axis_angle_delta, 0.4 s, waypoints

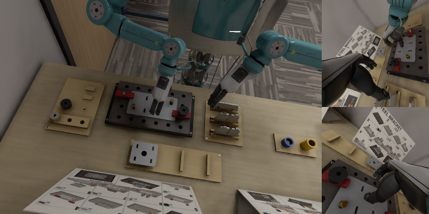R 364 -173 105, 0 0 -100, 96 -27 0, 57, tips 15 11 124, 21 82 125, 4 83 126. L 347 31 198, 0 0 -100, -76 65 0, 83, tips 15 2 125, 24 -96 125, 7 -96 125. Base. Camera 766 -187 800, -49 2 -87, -12 99 10

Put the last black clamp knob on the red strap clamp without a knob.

right position: 0.5 -16.3 0.1; rotation: 0.02 0.01 -1.00 8.4; gripper: 5.7; thumb: 0.0 0.0 0.0; index: 0.0 0.0 0.0; middle: 0.0 0.0 0.0
left position: 0.0 0.0 0.0; gripper: 8.3; thumb: 0.0 0.0 0.0; index: 0.0 0.0 0.0; middle: 0.0 0.0 0.0
base: 0.0 0.0 0.0
